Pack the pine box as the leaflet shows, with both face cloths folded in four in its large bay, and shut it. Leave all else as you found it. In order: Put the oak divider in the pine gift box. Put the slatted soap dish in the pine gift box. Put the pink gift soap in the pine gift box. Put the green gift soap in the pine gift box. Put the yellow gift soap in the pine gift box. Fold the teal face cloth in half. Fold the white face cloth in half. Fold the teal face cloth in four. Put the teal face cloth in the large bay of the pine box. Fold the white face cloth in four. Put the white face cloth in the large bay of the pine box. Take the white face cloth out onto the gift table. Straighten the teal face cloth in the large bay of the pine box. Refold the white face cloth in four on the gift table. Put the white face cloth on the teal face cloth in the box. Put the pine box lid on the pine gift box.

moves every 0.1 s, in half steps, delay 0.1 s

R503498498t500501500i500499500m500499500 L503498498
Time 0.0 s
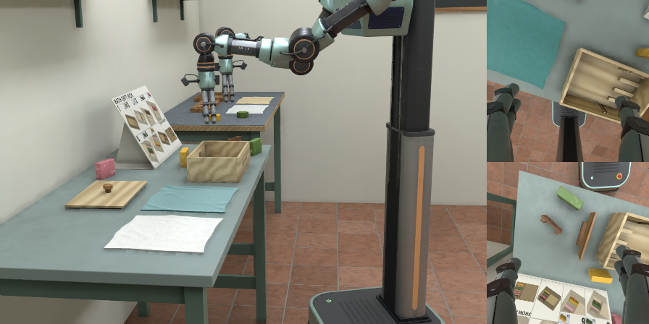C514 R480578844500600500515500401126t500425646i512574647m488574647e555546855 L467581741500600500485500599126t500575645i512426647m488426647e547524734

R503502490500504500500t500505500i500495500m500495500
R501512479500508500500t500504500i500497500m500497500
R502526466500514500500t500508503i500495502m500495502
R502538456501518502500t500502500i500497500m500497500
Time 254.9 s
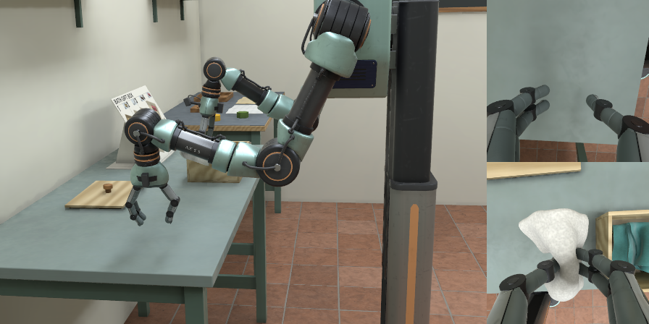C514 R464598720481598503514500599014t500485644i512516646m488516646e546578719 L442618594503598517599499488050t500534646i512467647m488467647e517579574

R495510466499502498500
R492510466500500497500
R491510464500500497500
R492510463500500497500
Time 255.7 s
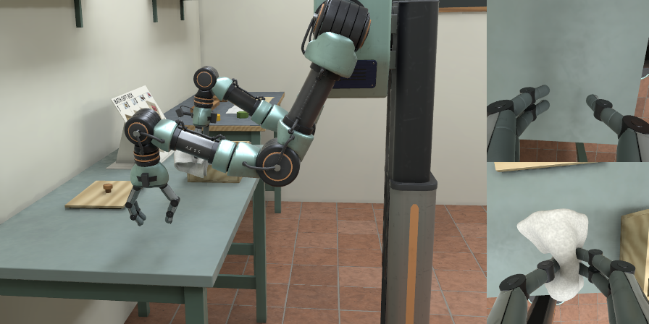C514 R460604705485599503514500599014t500485644i512516646m488516646e540582697 L442618594503598517599499488050t500534646i512467647m488467647e517579574

R493518470499500496500
R495520471501500494500
R497522472500500493500
R496524475498500491500
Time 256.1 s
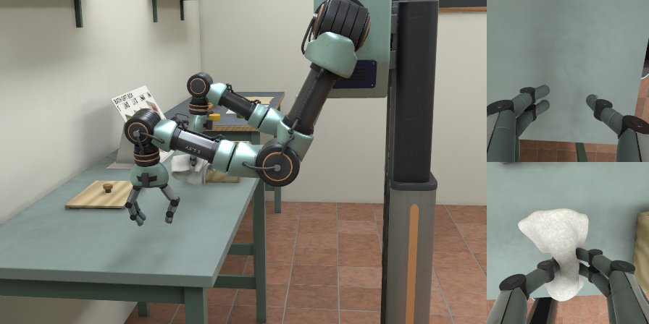C514 R459608699490599502514499599014t500485644i512516646m488516646e538582689 L442618594503598517599499488050t500534646i512467647m488467647e517579574

R494528479498500491500
R494528482498500491500
R498532491500500493500
R503536500500500493500
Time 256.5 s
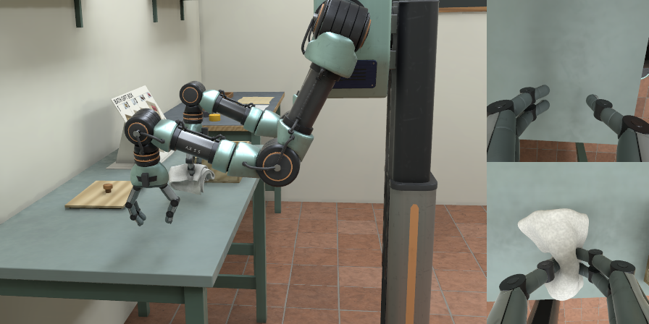C514 R457615695497600501514500599014t500485644i512516646m488516646e535580685 L442618594503598517599499488050t500534646i512467647m488467647e517579574

R504534509
R503530518502500499500
R507528525504500499500
R507522530509500498500
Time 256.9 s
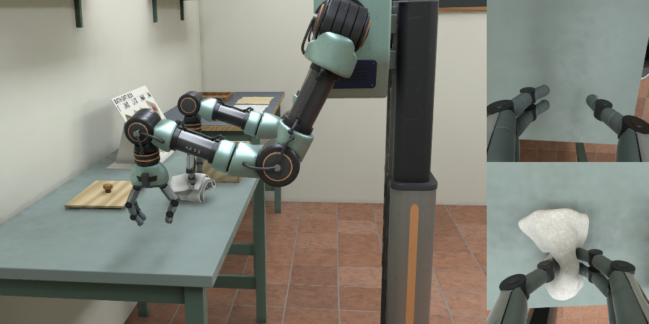C514 R458623697500600501514499599014t500485644i512516646m488516646e535581687 L442618594503598517599499488050t500534646i512467647m488467647e517579574

R507518530512500499500
R507514530512500499500m500484494
R507514532512500499500
R505514534514500499500
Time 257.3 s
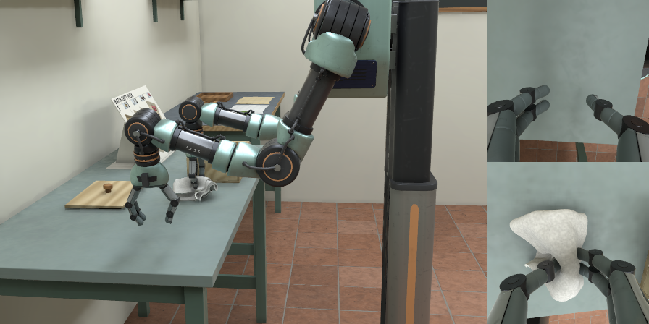C514 R459627704501600509514491599014t500486644i512517646m488517646e536581689 L442618594503598517599499488050t500534646i512467647m488467647e517579574

R507514535514500499500
R508510534513500497500
R505506526512500499500i500484494
R503502518510500500500
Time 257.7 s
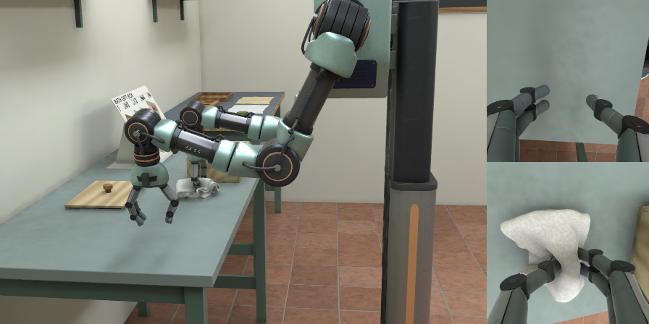C514 R460630712503598518514481597014t500486644i512517646m488517647e537581691 L442618594503598517599499488050t500534646i512467647m488467647e517579574

R503502510
R502500503
hold
hold
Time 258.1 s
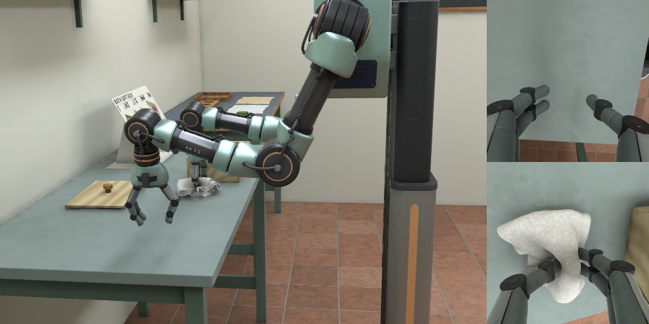C514 R460630714502598521514479597014t500487643i512517646m488517647e537581691 L442618594503598517599499488050t500534646i512467647m488467647e517579574

R502498503
R502496506502500499500t500511495i500488495m500488495
R503496508t500500499i500497498m500496498
R503496508504502499500t500492502i500503500m500503500
R502496509t500489502i500506500m500506500
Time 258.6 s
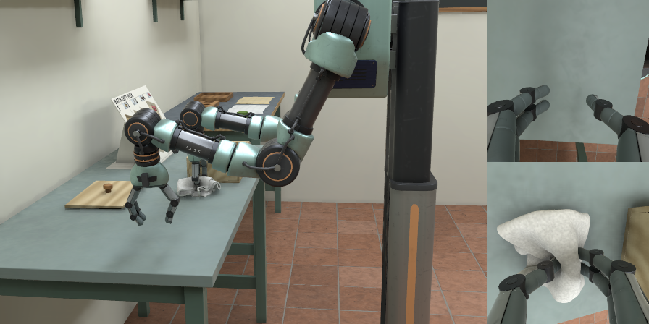C514 R460630715503598522514478597017t500484644i512518647m488519647e537581692 L442618594503598517599499488050t500534646i512467647m488467647e517579574

R500494507504500499500t500491502
R502494506t500489501i500509500m500508499
R502494503504500499500i500505500m500505500
R502496503504500499500t500488500i500506500m500506500
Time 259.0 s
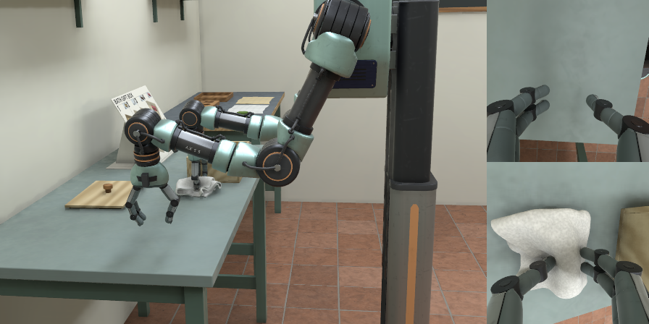C514 R460629717504597525514475596036t500473646i512526647m488526647e537581692 L442618594503598517599499488050t500534646i512467647m488467647e517579574

R502496503t500490500
R504496505503500500500t500489500i500505500m500505500
R505496506t500491499i500505500m500505500
R504498505t500491499i500506500m500506500
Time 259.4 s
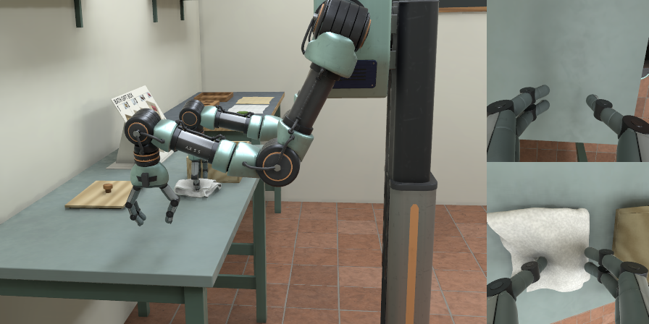C514 R461628718504596527514473595053t500461646i512531647m488531647e537581692 L442618594503598517599499488050t500534646i512467647m488467647e517579574

R504496505t500492499i500507500m500507500
R502496506t500493500i500506500m500506500
R502498506t500496500
hold
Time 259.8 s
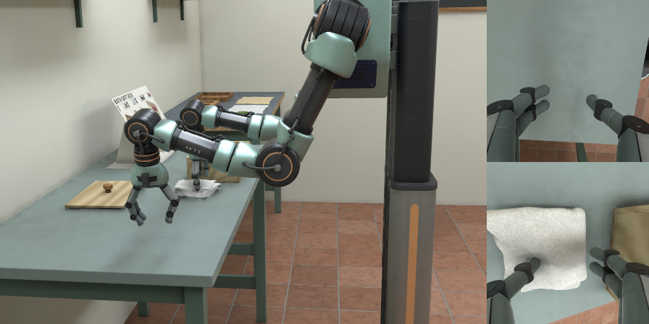C514 R461628719504596527514473595068t500453645i512538647m488538647e537581693 L442618594503598517599499488050t500534646i512467647m488467647e517579574

Rt500501500
Rt500502501i500501500m500501500
Rt500504501
Rt500504501
Rt500504500
Rt500504500
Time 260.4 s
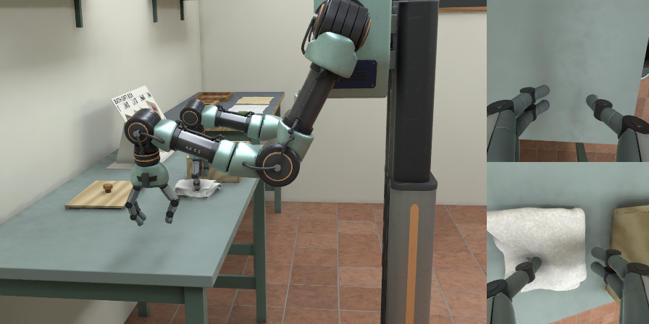C514 R461628719504596527514473595067t500455646i512540647m488540647e537581693 L442618594503598517599499488050t500534646i512467647m488467647e517579574

hold
R502500503t500503500
hold
hold
hold
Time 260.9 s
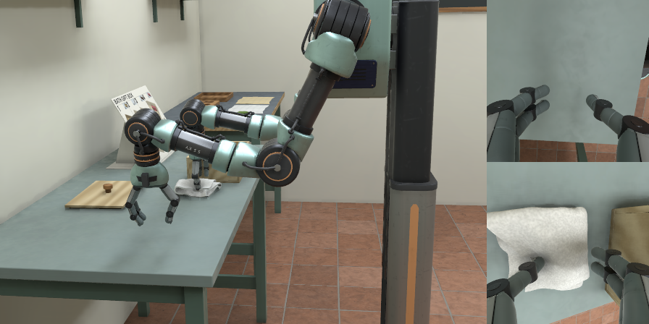C514 R461628720504596527514473595063t500459645i512540647m488540647e537581693 L442618594503598517599499488050t500534646i512467647m488467647e517579574

R500486497497500500500t500501500
R500472497494500499500t500502500i500499500m500499500
R502460499491500502500t500501500
R504456502490500503500
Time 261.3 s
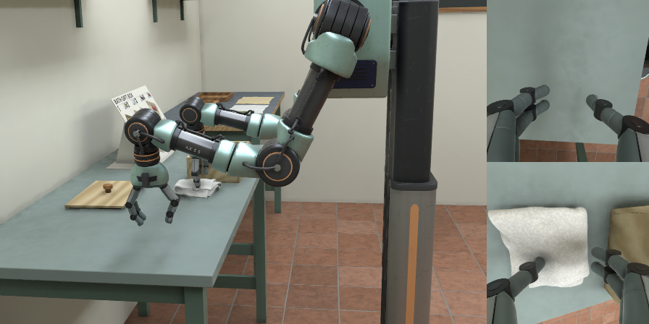C514 R461625719504597525514475596062t500460646i512540647m488540647e536581694 L442618594503598517599499488050t500534646i512467647m488467647e517579574

R505452504488498504500
R504450505486498505500t500501500
R504452509486500508500t500501500i500499500m500499500
R505456514487500510500t500500499
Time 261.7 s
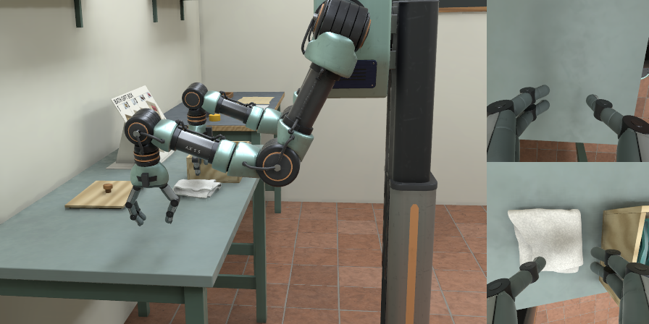C514 R461616720501599516514484598061t500461646i512539647m488539647e537580700 L442618594503598517599499488050t500534646i512467647m488467647e517579574

R506466511489500508500t500499500
R505476506492500506500t500499500
R504488502
hold
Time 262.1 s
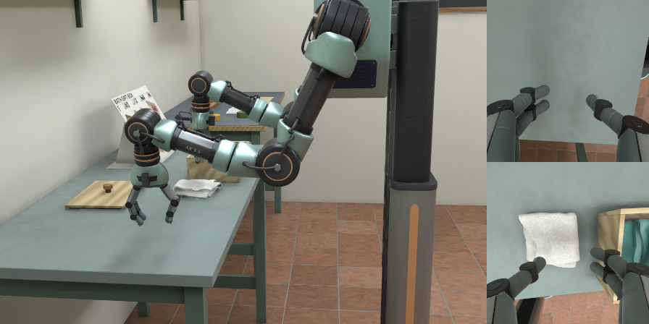C514 R462608722495599509514492599061t500460645i512538647m488538647e539579709 L442618594503598517599499488050t500534646i512467647m488467647e517579574

hold
R504496509497500500500
R508492524496500501500t500501500
R514488542494500499500i500499500m500499500
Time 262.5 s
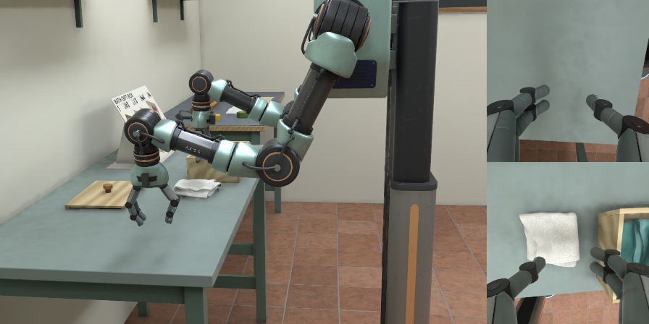C514 R462608722495600507514493599061t500460645i512538647m488538647e539579710 L442618594503598517599499488050t500534646i512467647m488467647e517579574

R517488552493500500500
R516488558493500500500t500504500i500497500m500497500
R515492556494500499500t500501500i500499500m500499500
R514494555496500498500
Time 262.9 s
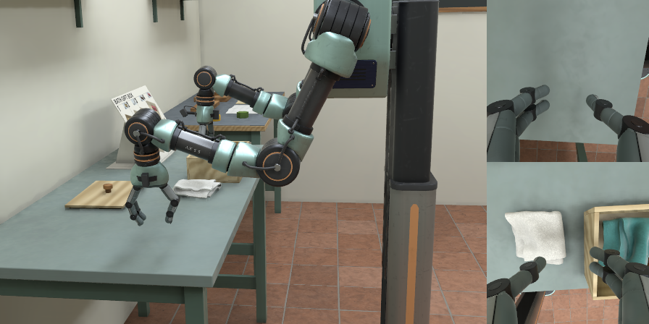C514 R465606733495600503514498599059t500462645i512538647m488537647e543574724 L442618594503598517599499488050t500534646i512467647m488467647e517579574

R516496553i500499500
R517498555498500497500
R520500555498500494500
R518500554501500494500
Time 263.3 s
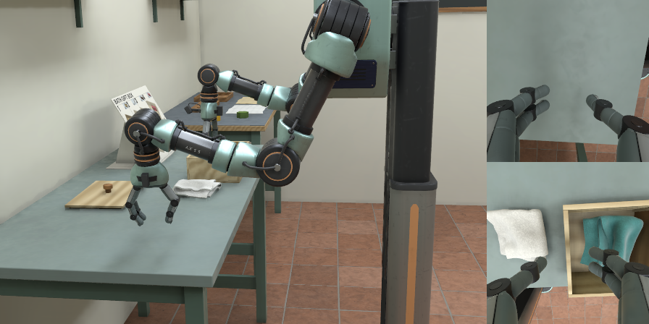C514 R468606745497600500514500599057t500462645i512536647m488537647e546568735 L442618594503598517599499488050t500534646i512467647m488467647e517579574

R522504551502500496500
R522512549500500497500
R520518545
R515518536
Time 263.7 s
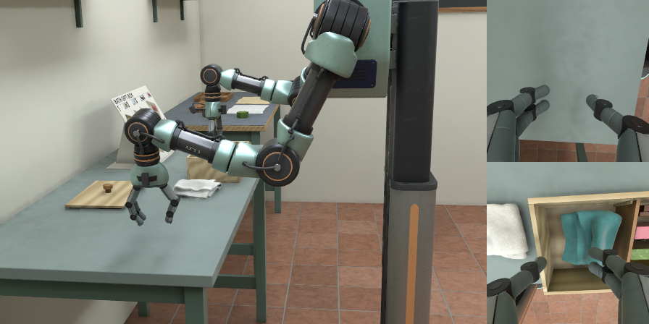C514 R472607757500600500514500599057t500462645i512536647m488537647e548563741 L442618594503598517599499488050t500534646i512467647m488467647e517579574

R508514524
R504508509
hold
hold
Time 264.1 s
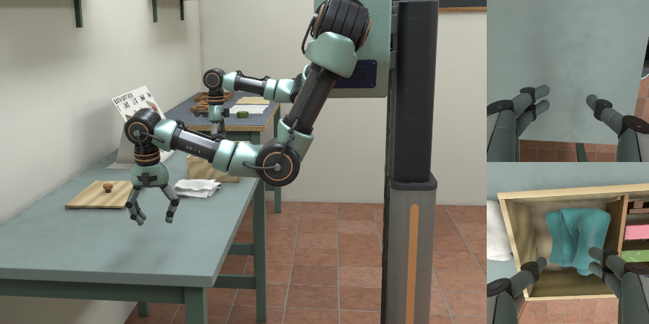C514 R474611763501600500514500599057t500462645i512536647m488537647e550562743 L442618594503598517599499488050t500534646i512467647m488467647e517579574

R502496499
Rt500501500i500499500m500499500
R500500503i500500499
R498504504498500501500
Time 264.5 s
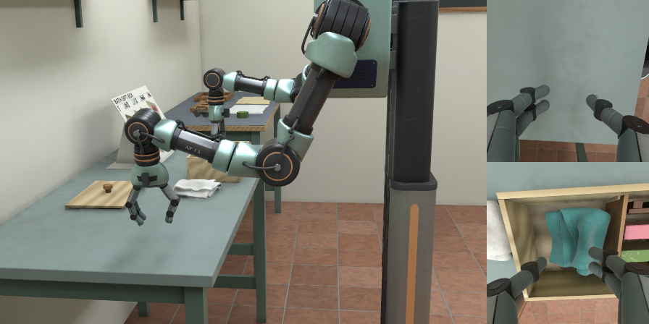C514 R474611763501600500514500599057t500462645i512536647m488537647e550562743 L442618594503598517599499488050t500534646i512467647m488467647e517579574

R496508505
R495512506498498501500t500501500i500499500m500499500
R496512505498498501500i500500501
R500510507497500500500
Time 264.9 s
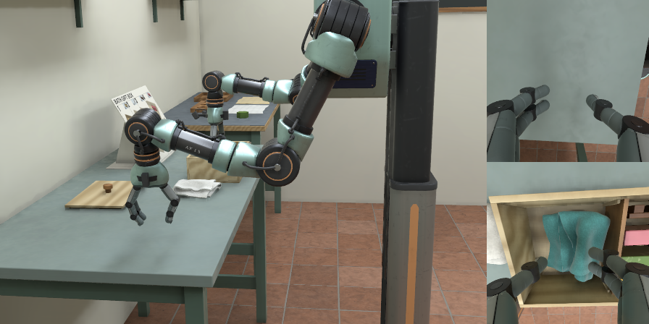C514 R472614765500600498514502599055t500463645i512536646m488536647e549562743 L442618594503598517599499488050t500534646i512467647m488467647e517579574

R503512508496500501500
R502512506t500501500i500499500m500499500
R502512506498500501500
R499512506497500502500
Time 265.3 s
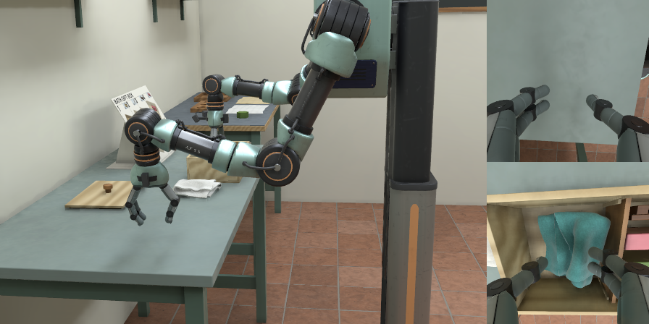C514 R472617767500600496514504599055t500464645i512536647m488535647e548562743 L442617594503598517599499488050t500534646i512467647m488467647e517579574

R501514504
R502514503497500500500
R505514504496500501500i500499500m500499500
R504514502496500501500
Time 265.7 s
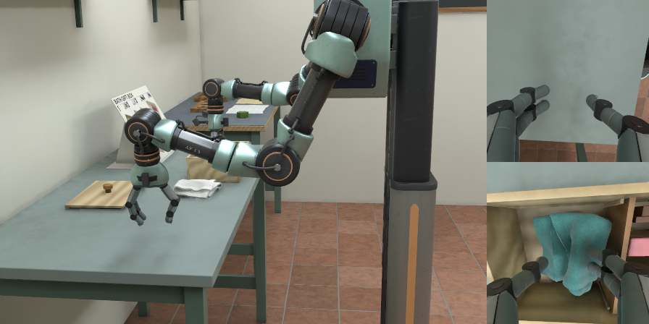C514 R472620768499600493514507599054t500464645i512535647m488535647e547562742 L442618594503598517599499488050t500534646i512467647m488467647e517579574

R504514499496500501500t500504499i500497499m500496499
R502514496494500502500t500502500i500498500m500498500
R500510493491500502500t500505499i500496499m500496499
R500506490491500502500t500502500i500497500m500497500
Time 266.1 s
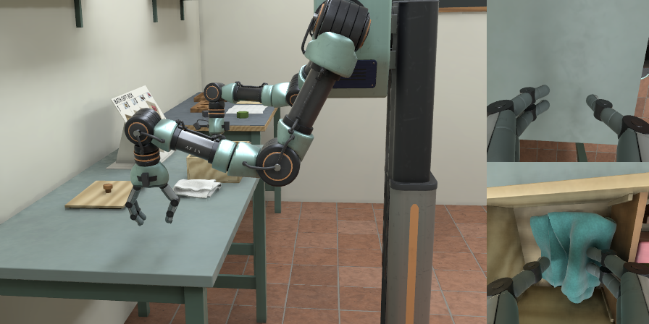C514 R472624768498599489513511598049t500467645i512533646m488532647e546562742 L442618594503598517599499488050t500534646i512467647m488467647e517579574

R499504486490500503500t500504500i500497500m500496500
R501502482488500501500t500509499i500493499m500492499
R500498480488500501500t500500501i500499500m500499500
R498496481488500501500t500506499i500494499m500495499
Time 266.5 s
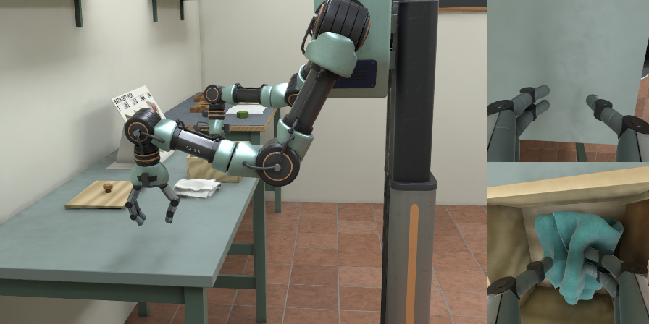C514 R472625765497598481513520597038t500473645i512528646m488527646e545562742 L442618594503598517599499488050t500534646i512467647m488467647e517579574

R499496483488500501500t500501501i500498501m500498501
R501496484488500501500t500504501i500497501m500496501
R503498488490500503500t500503501i500497501m500496501
R503498490492500503500i500495500m500496500
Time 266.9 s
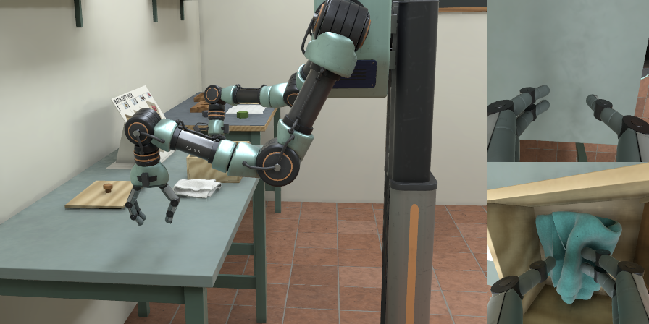C514 R471625762496596472513528595033t500475646i512526647m488524647e544562742 L442618594503598517599499488050t500534646i512467647m488467647e517579574

Rt500505499i500496499m500496499
Rt500510497i500493498m500492498
Rt500501500i500499500m500499500
Rt500497501
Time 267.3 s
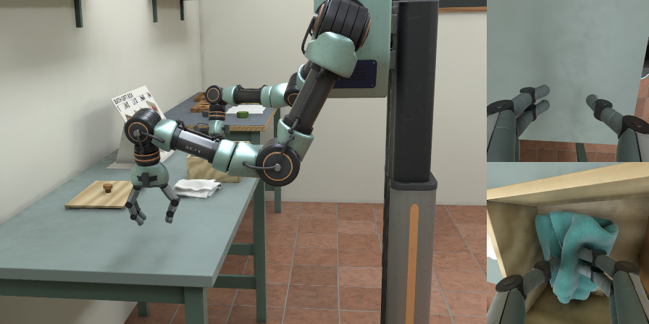C514 R472625761495595470513531594020t500483644i512520645m488518646e545561742 L442618594503598517599499488050t500534646i512467647m488467647e517579574

Rm500503501
hold
hold
R502496496
hold
